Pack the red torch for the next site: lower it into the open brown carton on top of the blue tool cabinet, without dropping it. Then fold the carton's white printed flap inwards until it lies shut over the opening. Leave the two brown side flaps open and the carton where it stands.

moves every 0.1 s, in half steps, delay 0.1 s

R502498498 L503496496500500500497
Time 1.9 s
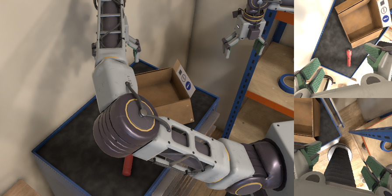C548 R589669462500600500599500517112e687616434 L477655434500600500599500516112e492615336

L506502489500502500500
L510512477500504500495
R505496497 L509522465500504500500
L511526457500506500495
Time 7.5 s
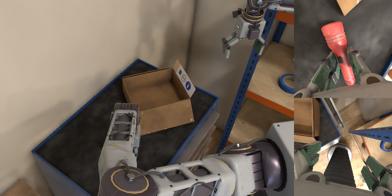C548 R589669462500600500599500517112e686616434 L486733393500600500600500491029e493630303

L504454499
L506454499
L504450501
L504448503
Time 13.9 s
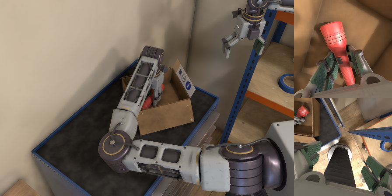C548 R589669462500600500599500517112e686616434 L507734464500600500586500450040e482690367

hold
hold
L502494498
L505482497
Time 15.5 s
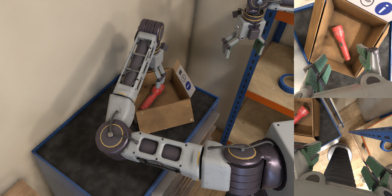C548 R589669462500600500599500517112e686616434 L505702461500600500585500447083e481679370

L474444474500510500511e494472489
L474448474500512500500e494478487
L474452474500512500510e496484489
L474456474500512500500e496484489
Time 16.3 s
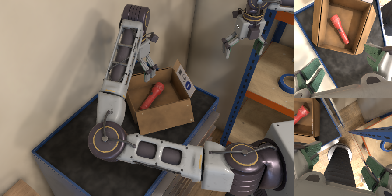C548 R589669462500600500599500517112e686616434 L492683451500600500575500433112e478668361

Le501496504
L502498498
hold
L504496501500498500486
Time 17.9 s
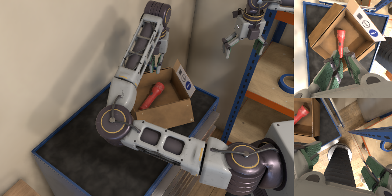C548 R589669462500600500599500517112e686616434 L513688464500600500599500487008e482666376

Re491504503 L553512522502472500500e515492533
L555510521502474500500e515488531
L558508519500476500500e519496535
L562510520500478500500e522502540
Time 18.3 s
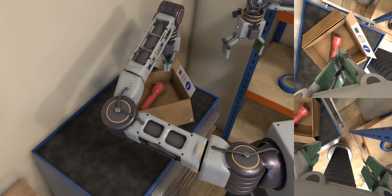C548 R589669462500600500599500517112e686615434 L525691470500600500600500508000e486665383

L566510518500480500500e522504538
L566508518500482500500
L562506516500484500500
L559508513502486500500
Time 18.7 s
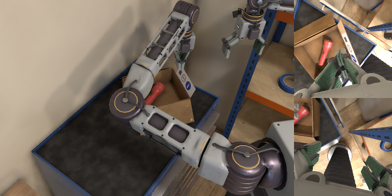C548 R589669462500600500599500517112e686615434 L537694474500600499598500521000e489665389

L551510512502490500500
L543512511500492498500
L531516509500494498500
L523522508500494500500
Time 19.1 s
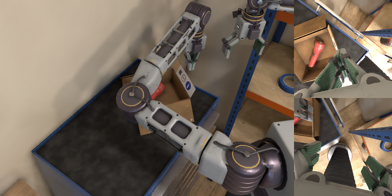C548 R589669462500600500599500517112e686615434 L547697477500600500596500529000e495667396

L519528505
L516532504502498500500
L510532502502498500500
L509526497500498500500e502504502
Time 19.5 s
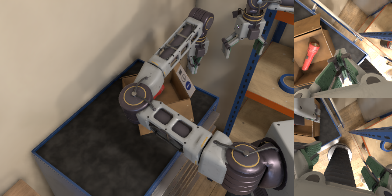C548 R589669462500600500599500517112e686615434 L550704479500600500595500531000e496669397

L507514497
hold
hold
hold
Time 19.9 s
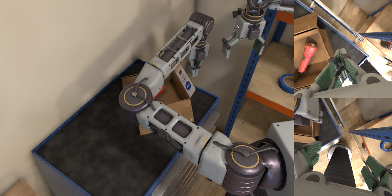C548 R589669462500600500599500517112e686616433 L551707479500600500595500531000e496670397

L496496497
L491498495
L487498494
L487496492
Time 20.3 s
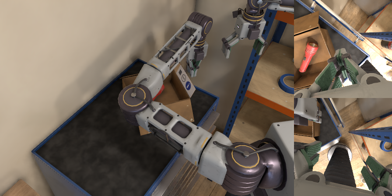C548 R589669462500600500599500517112e686616433 L549707478500600500595500531000e495670396

L485496492
L483496489
L481496491
L481496491
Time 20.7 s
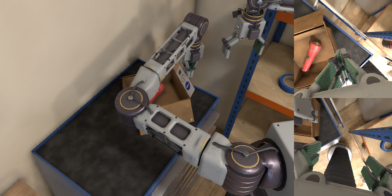C548 R589669462500600500599500517112e686616433 L545707477500600500595500531000e493670394

L481498491
L483500493
L485500494
L487500492
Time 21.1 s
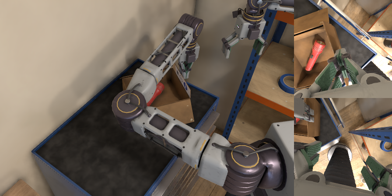C548 R589669462500600500599500517112e686616433 L541707476500600500595500531000e491670391

L489498492
L491498495
hold
hold
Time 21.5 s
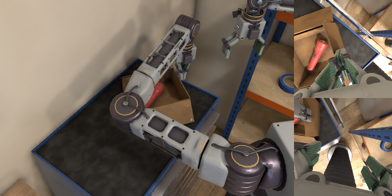C548 R589669462500600500599500517112e686616433 L538708475500600500595500531000e489670389

L502496498
hold
hold
L499498496
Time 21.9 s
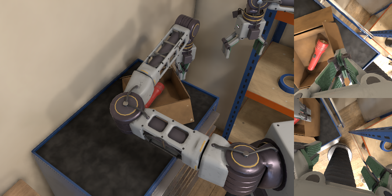C548 R589669462500600500599500517112e686616433 L538708475500600500595500531000e489670389

L495502495
L491504493
L489506492
L489506494
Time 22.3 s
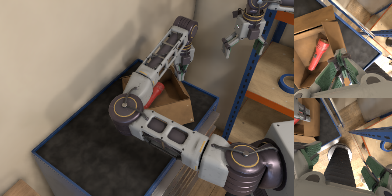C548 R589669462500600500599500517112e686616433 L536709474500600500595500531000e489671387

L489506494
L487508492
L487510492
L489512494
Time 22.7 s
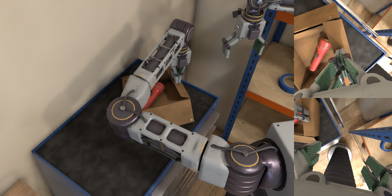C548 R589669462500600500599500517112e686616433 L533711473500600500595500531000e487672385

L491512495
L493512495
L495512495
L499510496
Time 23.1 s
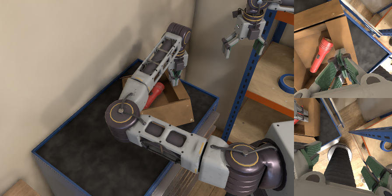C548 R589669462500600500599500517112e686616433 L530715472500600500595500531000e486673383

L501506496
L503506496
hold
hold
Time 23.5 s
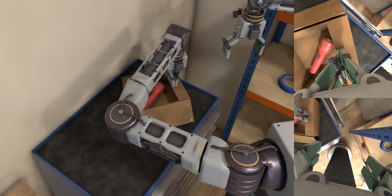C548 R589669462500600500599500517112e686616433 L530715472500600500595500531000e486673382

L502498498
L502488498
L500474498
L503464496e503486507
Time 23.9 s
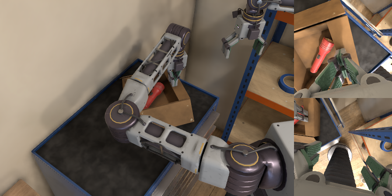C548 R589669463500600500599500517112e686616434 L530714472500600500595500531000e486673383

L505460497e503484507
L504460499
L504464499
L502464498
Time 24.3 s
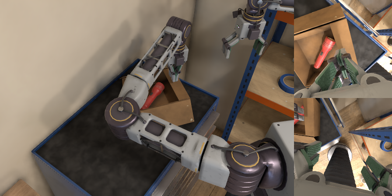C548 R589669462500600500599500517112e686616434 L530707472500600500595500531000e486670383

L502468498
L502474500
hold
L504494499
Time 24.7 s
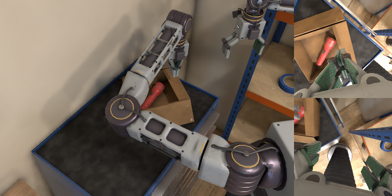C548 R589669462500600500599500517112e686616434 L530701472500600500595500531000e487668385

hold
hold
L491492491500500500514
L478486482500500500522
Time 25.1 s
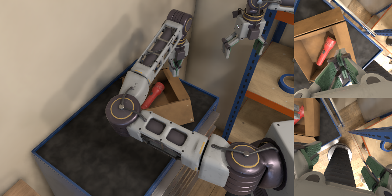C548 R589669462500600500599500517112e686616434 L530701472500600500595500531000e487668385

L469482477
L465480476500500500522
L462476474
L458476473500500500526
